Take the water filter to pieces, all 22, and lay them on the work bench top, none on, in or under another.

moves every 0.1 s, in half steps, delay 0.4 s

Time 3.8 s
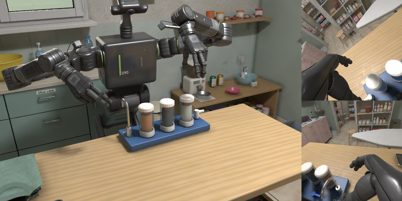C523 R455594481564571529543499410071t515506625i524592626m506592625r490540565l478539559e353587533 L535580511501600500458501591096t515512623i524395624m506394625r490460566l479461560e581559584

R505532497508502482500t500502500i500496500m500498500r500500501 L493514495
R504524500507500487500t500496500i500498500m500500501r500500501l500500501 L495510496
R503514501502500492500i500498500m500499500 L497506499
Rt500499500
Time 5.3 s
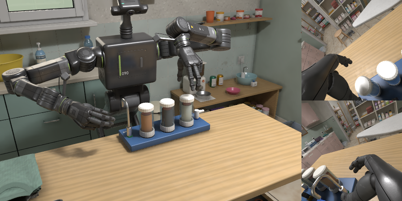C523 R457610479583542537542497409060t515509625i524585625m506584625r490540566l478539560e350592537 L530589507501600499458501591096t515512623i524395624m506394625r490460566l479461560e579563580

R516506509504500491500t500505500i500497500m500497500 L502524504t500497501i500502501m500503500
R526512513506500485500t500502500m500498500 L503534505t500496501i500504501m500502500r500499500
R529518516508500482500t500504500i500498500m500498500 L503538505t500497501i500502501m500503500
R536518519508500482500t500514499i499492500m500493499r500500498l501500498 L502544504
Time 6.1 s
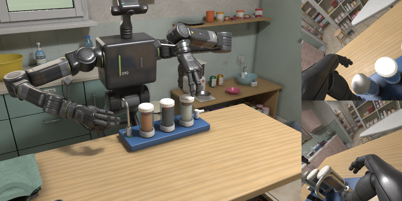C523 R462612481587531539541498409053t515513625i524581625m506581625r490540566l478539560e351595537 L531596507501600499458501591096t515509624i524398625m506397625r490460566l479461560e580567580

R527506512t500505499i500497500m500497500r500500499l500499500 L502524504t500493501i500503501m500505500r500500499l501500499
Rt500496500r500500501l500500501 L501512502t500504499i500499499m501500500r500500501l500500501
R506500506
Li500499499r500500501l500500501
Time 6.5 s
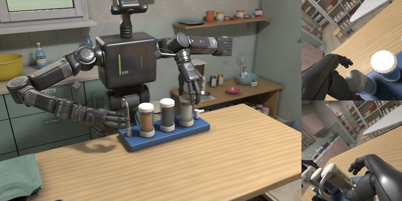C523 R471615485588526540542498409038t515522624i523575625m506575625r490540565l479539559e355602535 L531605507501600499458501591087t515503625i524401626m506400625r490460565l478461559e582571581

Rm500501500 L502498504
hold
Rt500504500i500495500m500496500 Lt500496500i500506500m500505500
hold
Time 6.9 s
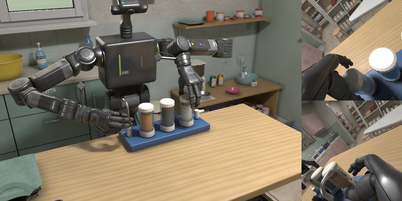C523 R474616486588526540542498409039t515520624i523574625m506574625r490540566l479539560e356603534 L531608507501600499458501591089t515505625i524401625m507401625r490460566l478461559e582573581

Li500505500m500505500
Rt500503500i500495500m500496500 Lt500497500i500505500m500505500
Rt500503500m500496500 Lt500497500i500505500m500505500
Ri500495500m500496500 Lt500497500i500505500m500505500
Rt500503500i500495500m500496500 Lt500497500i500505500m500505500
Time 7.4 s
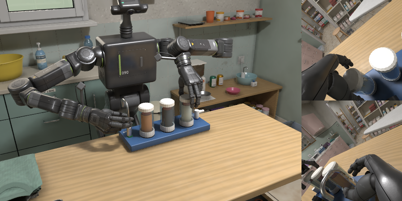C523 R474616486588526540541498409034t515522624i523570625m506571625r490540566l479539560e356603534 L531608507501600499458501591083t515502625i524406625m507404625r490460566l479461560e582573581

Rt499503500i500495500m500496500 Lt500497500i500505500m500505500
Rt499503500i500495500m500496500 Lt500497500i500505500m500505500
Rt500503500i500495500m500496500 Lt500497500i500505500m500505500
Rt500503500i500495500m500496500 Lt500497500i500505500m500505500
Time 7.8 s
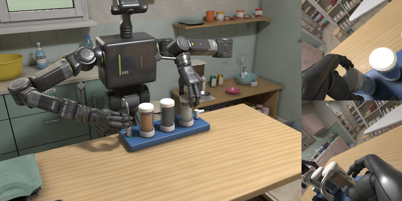C523 R474616486588526540541498409026t516525624i523565625m506567625r490540566l479539560e356603534 L531608507501600499458501591073t515499625i524411625m507410625r490460566l479461560e582573581

Rt500504500i500495500m500496500 Lt500497500i500505500m500505500
Rt500504500i500495500m500496500 Lt500497500i500505500m500505500
Rt500504500i500500499m500496500 Lt500497500i500505500m500505500
Rt500504500i500500499m500496500 Lt500496500i500505500m500505500
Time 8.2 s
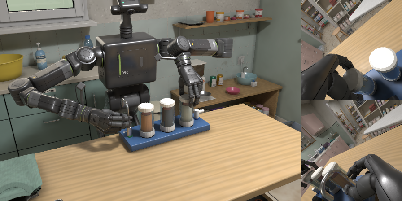C523 R474616486588526540541498409017t515528624i523559625m506562625r490540566l479539560e356603534 L531608507501600499458501591064t515495625i524417625m507416625r490460566l479461560e582573581

Rt500504500m501500500 Li500499500m500505500
Rt500504500m500501500 L500498504t500501500i500501500m500501500
Rt500502500 Lt500490499i499506499m500505498r500500499l500500499
Rt501508497i499495498m499493497r500500499l500500499 Lt501479498i499512498m499510497r500500497l500500497
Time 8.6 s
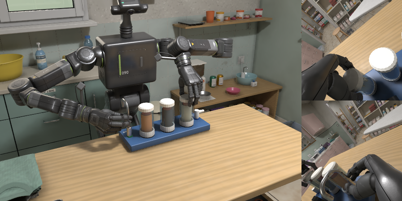C523 R474616486588526539541498409009t515533624i524556626m506558625r490540566l479539560e356603534 L531608507501600499458501591055t515492625i524422625m507422625r490460566l479461560e582573581

Rt502518493i498490496m499488495r500500497l500500497 Lt502471495i499516497m499514496l501500497
Rt503525488i497486494m499485492l501500497 Lr500500497
Rt503524489i497487495m499486493r500500497 Lt502470495i498517497m500516496r500500497l501499497
Rr500500497l501501498
Rl501500498 Lr500500497
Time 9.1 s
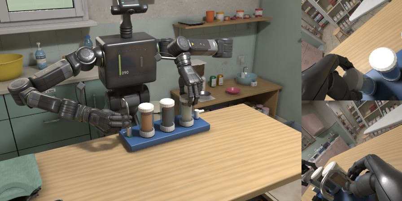C523 R474616486588526540541498409006t515536624i524557625m506558625r490540566l479539559e356603534 L531608507501600499458501591051t515490625i524423625m506424625r490460565l479461559e582573581

Rr500500497l500500498 Lt502470494r500500497l500500498
Rr500500497l500500498
hold
Rt503524490r500501497l500501498 Lr500499498l500499498
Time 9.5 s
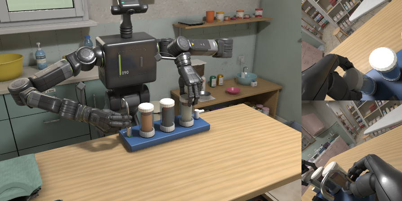C523 R474616486588526539541498409003t515538623i523555625m505556625r490540562l479539556e356603534 L531608507501600499458501591050t515489625i524424625m506425625r490460561l479460555e582573581

R501494502
R501492502
R501488502r499501499l500501499 Lr499499499l500499499
R499486503
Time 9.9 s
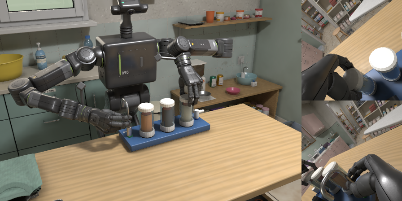C523 R474615486588526539541497409003t515538623i523555625m504556625r490540559l479540553e356603534 L531608507501600499458501591050t515489625i524424625m506425625r490460558l479460553e582573581

R499484503
R499482503r500502499l500501499 Lr500498499
hold
R500496504500500500500
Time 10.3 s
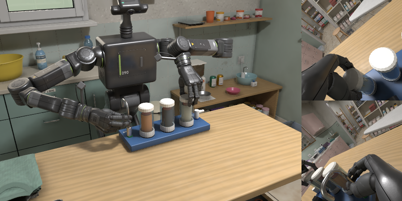C523 R474615486588526540542498409003t513537623i523555625m504556625r490541557l478541552e356603533 L531608507501600499458501591050t515489625i524424625m506425625r490459557l478459551e582573581

hold
hold
hold
R501500502
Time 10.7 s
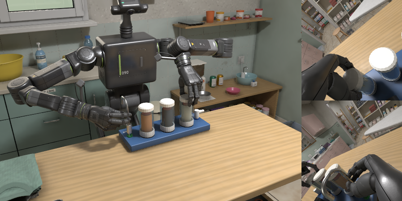C523 R474613486588526539541497409003t514538624i523555625m504556625r490543556l478542551e356602533 L531608507502600499458502591050t515489624i524424626m506425626r490457556l478458551e582573581

hold
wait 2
R502492504 L499496503
R501486502 L500492504
R499480503 L500488504
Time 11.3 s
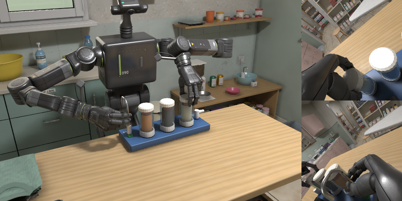C523 R474613486588525539541497409003t514537624i523555625m504556625r490543556l478542551e356602533 L531608507501600499458502591050t515489624i524424626m506425626r490457556l478458551e582573581

R497478504 L500486504
R498476505 L500482504
R501476506 L500478504
R501476506 L501476506
R500476504
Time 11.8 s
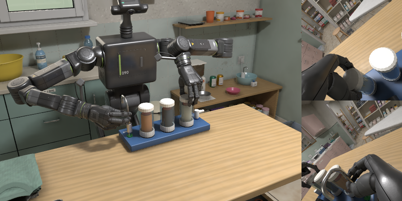C523 R474611486588526539541497409003t514537624i523555625m504555625r490543556l478542551e356601533 L531608507501600499458501591050t515489625i524424626m506425626r490457556l478458551e582573581

L502476504
Rt502524489
hold
hold
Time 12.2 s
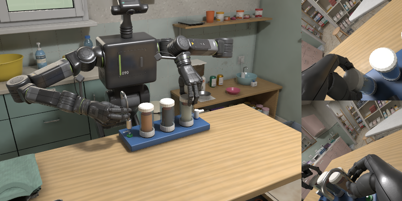C523 R474607486588526539541498409003t514537624i523555625m504555625r490543556l478542551e355599533 L531607508502600500459501591050t515489625i524424626m506425626r490457556l478458551e582573581

R495494498497500504500 L502486504
R486492492496500509500 L501490502
R477490483492500515500 L501492502
R471490477493500520500 L501492502
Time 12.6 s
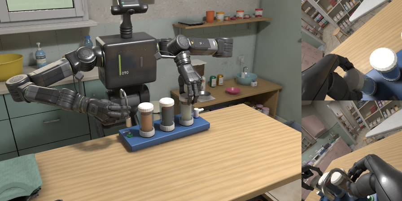C523 R473606486588525539541498409003t514538623i523555625m504556625r490543556l478542551e355598533 L531607508502600499459501591050t516489625i524424626m506425626r490457556l478458551e582572581

R465488469488500525500 L499492503
R462488464488500527500 L499494503
R464490458487500530500 L499498503
R469494455485500531500 L499500503
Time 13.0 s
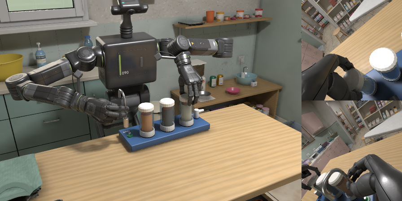C523 R471605484587531539542498409003t514538623i523555625m504556625r490543556l478542551e355596533 L531607508502600499458502591050t515489625i524424626m506425626r490457556l478458551e582573581

R478500460483500532500 L499502503
R487504468486500533500
R493506470486500533500i498487494
R494510469484500534500e528488471
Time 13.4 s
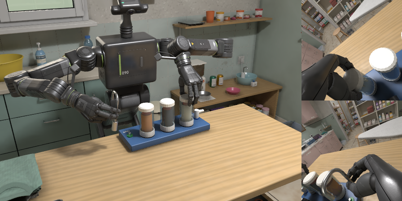C523 R464604476579550536542498409003t514538623i523555625m504556625r490543556l478542551e355593532 L531608508502600499458502591050t515489625i524424626m506425626r490457556l478458551e582573581

R497512465484500534500 Le500494500
R497512465484500534500
R500514466485500531500
R500516466485500531500
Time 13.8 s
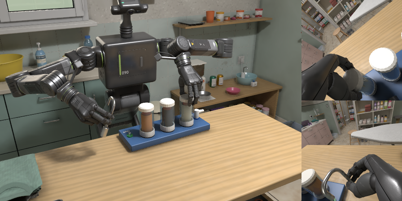C523 R460606468566569530543498410003t514538623i523555625m504556625r490543556l478542551e359592527 L531608507501600499458502591050t515489625i524425626m506425626r490457556l478458551e582573581

R501518468485500531500
R502518470486500533500
R503516469484500534500
R502516467484500534500
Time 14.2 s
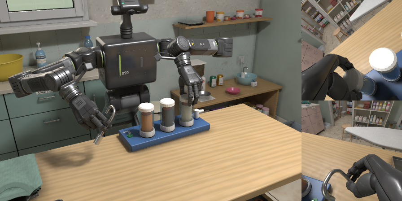C523 R458611460548585522543499410002t514537623i524554624m504556625r490543556l478542551e366590521 L531608507502600499458502591050t515490625i524425626m506425626r490457556l478458551e582573581

R501516465483500532500
R502518467485500531500
R502518467483500532500
R503518469483500532500
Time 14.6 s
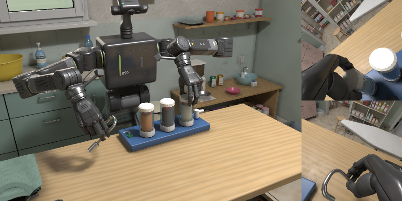C523 R457616453527595513544500410002t514537623i524554624m504556625r490543556l478542551e373589516 L531608507502600499458502591050t515490625i524425626m506426626r490457556l478458551e582573581

R504520470485500531500
R502522474485500531500
R502526478487500530500
R501530481487500526500
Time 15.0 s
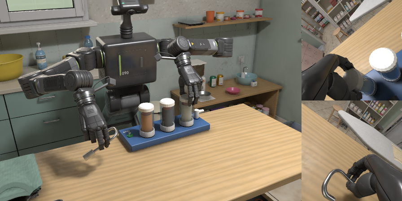C523 R457620445505600502544500410002t514537623i524554624m504556625r490543556l478542551e381588511 L531608507502600499458502591050t515490625i524425626m506426626r490457556l478458551e582572581

R498544483492500515500
R495554487
R495552491
R496540497
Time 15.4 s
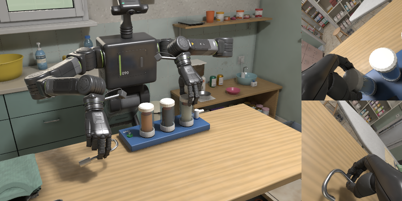C523 R456625438484598493544500410002t514537623i524554624m504556625r490543556l478542551e388587508 L531608507501600499458502591050t515490625i524425626m506425626r490457556l478458551e582572581

R498524501
R499516503
hold
hold
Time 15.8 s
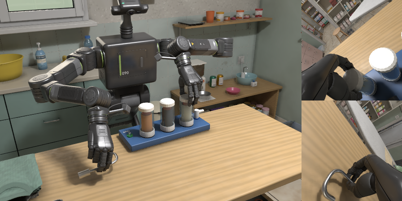C523 R455636435477597490544501410002t514537623i524554624m504556625r490543556l478542551e391591508 L531608507501600499458502591050t515490625i524425626m506425626r490457556l478458551e582572581

hold
hold
Rt503525489i496487494
Lt504469494
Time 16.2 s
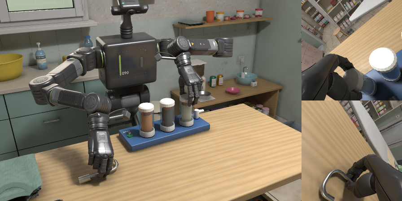C523 R455640435477597489544501410003t514537623i524554624m504555625r490543556l478542551e391593508 L531608507501600499458502591050t515490625i524425626m506425626r490457556l478458551e582572581

hold
hold
R499498503
R499500503
hold
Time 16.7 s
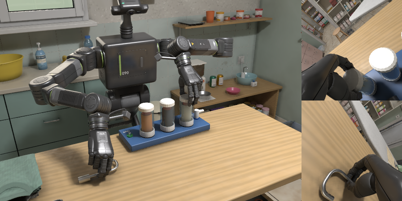C523 R455640435477597489544501410003t514537623i521555624m504555625r490543556l478542551e391593508 L531608507501600499458502591050t515489625i524425626m506425626r490457556l478458551e582572581

R499500503t502519492i500490496m501490495
Rt501507498i500497499m501497499
Rt500499500i500501500m500501500
Rt500499500
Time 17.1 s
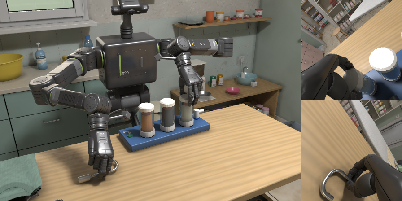C523 R455640435477597489544500410003t514537623i521555624m504555625r490543556l478542551e391593508 L531608508501600499458502591050t515489625i524425626m506425626r490457556l478458551e582572581

Rt500499500i499502500m499502500
Rt500499499i499503500m499503500
Rt500495499i500508500m500507500r500499501l500499501
Rt501489500i501515501m501511500r500500503l501498504
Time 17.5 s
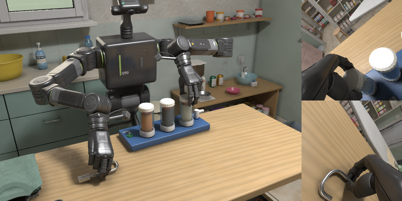C523 R455640435477597489544500410006t514535624i521555624m505556625r490543556l478542551e390593508 L531608508501600499458502591050t515489625i524425626m506425626r490457556l478458551e582572581

Rt501491501i502517502r500499504l500499503
Ri503516501m502506500r500500505l501498505
Ri503512501m501503501r500498506l500500503
Rt501500500i503509500r500499504l500500503
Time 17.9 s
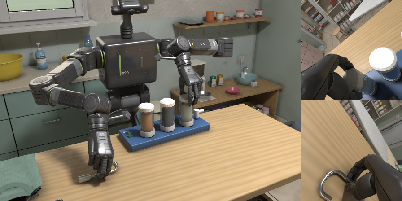C523 R455640435477597489544501410013t513532623i521559624m504561625r490543556l478542551e390593508 L531608508501600499458502591050t515489625i524425626m506425626r490457556l478458551e582573581

Ri503506501r500500502l500500502
Ri503504501r500500502
Ri502502501
Ri502501501l500500501
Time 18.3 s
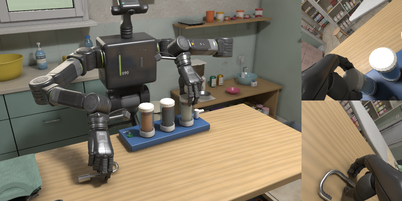C523 R455640435477597489544500410032t514524624i523573625m506569625r490541563l478540556e390593508 L531608508501600499458502591050t515489625i524425626m506425626r490457556l478458551e582573581

Ri501500501m501500500r500499501
Ri501499501
R500496504501500502500i500499501l501499501 L499500503500498500500
R498484505i500498501 L499500503500494500500
R498464505 L499500503500490500500
R499444503i499496499 L499500503500486500500
R499430510501500497500t500497500i499500499m500503500 L499500503500482500500
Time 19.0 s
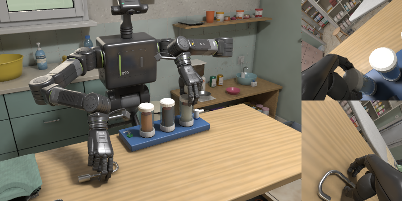C523 R455640435477597489544500410032t515524624i525574626m507570626r490540566l478540559e390593508 L531608508501600499458502591050t515489625i524425626m506425626r490457556l478458551e582573581

R499420523502500495500i499501499 L501500502500478500500
R499416539504500491500t500495501i499504500m500505500 L502500504500478500500
R503418555505500488500t500493500i500506500m500506500 L502498504500476500500t510470494
R502424563508500486500t500495500i500504500 L502498504502476499500
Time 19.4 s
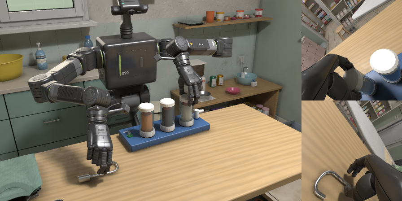C523 R455632435477597489544500410031t515524624i525571626m507570626r490540566l479539560e390590508 L531608507501600499452502588049t513489624i524425626m507425626r490457556l478458551e581572580

R502422567508500485500t500492500i500508500m500508500 L502500504502478499500t514470495
R500424564508500485500t500498500i500502500m500502500 L502500504500480500500t516470495
R502428563508500485500t500493500i500507500m500506500 L502498504500482500500
R503438555507500487500t500497500i500503500m500502500 L502498504501486502500
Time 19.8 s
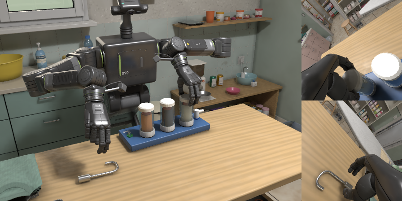C523 R455617444484598492544500410043t515518625i524576626m507576626r490540566l479539560e386585509 L531608507502600499440502580049t508489624i525425626m507424626r490457556l478458551e579572578

R501448547506500490500t500492500i500508500m500508500
R499456537505500493500t500497500i500502500m500503500
R500464525503500494500t500493500i500507500m499507500
R500476516503500496500t500490500i500510500m499510500
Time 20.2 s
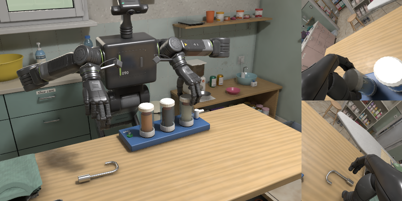C523 R456602456495600496544499410054t515512625i524582626m507582626r490540566l479539560e380580511 L532608507502600499431502573050t514490624i524425626m507425626r490457556l478458551e577571575

R500488509t500487500i500512500m500513500 Lt505468494m499513496
R500496504502500499500i500509500
hold
hold
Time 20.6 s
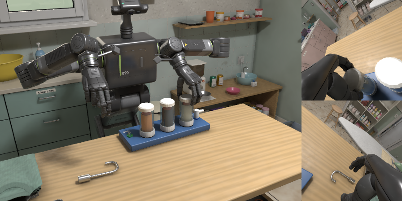C523 R456594463500600499544499410067t515506625i524588626m506588626r490540566l479539560e378578513 L532608508502600500430501571050t518490625i524425626m506426625r490457556l478458551e577571575

L496498502500494500500e494488497
L496498502500486500500e487478493
L496498500500480500500e484470491
L496498500500476500500t504469494e481468490
